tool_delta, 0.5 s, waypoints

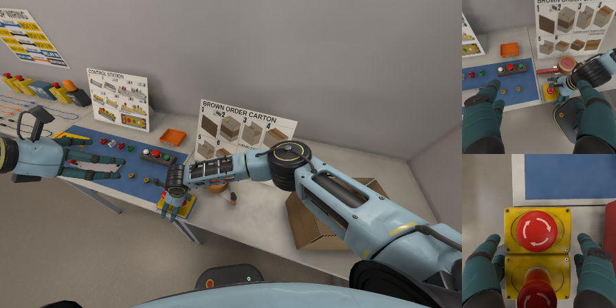R -215 598 251, -29 95 10, 31 0 95, 112, tips 19 -66 131, 19 66 131, -19 66 131, -19 -66 131. L -326 301 238, 32 76 56, 87 -1 -49, 112, tips 18 66 131, 19 -66 131, -19 -66 131, -19 66 131. Base. Head -6 50. Camera 1485, 0 77 64, 100 0 0

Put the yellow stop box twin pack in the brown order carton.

R500500501500500500473t500518500i500484500m500482500r500516500 L500500500500500500499t500500500i500500500m500500500r500500500 B500500500
